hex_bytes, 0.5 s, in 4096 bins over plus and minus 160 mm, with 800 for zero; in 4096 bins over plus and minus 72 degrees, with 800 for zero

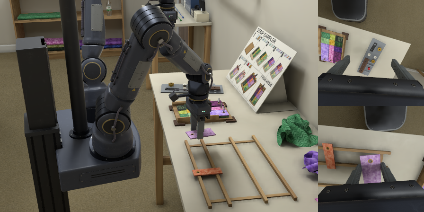R 124 695 1238, 0 100 0, -29 0 96, 50. L 30 502 1765, 0 100 0, -30 0 96, 110. Base. Camera 1629, -1 43 90, 100 1 0

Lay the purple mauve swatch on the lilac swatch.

55CAC67F68097FC31296F7FC802802800800800000800800800
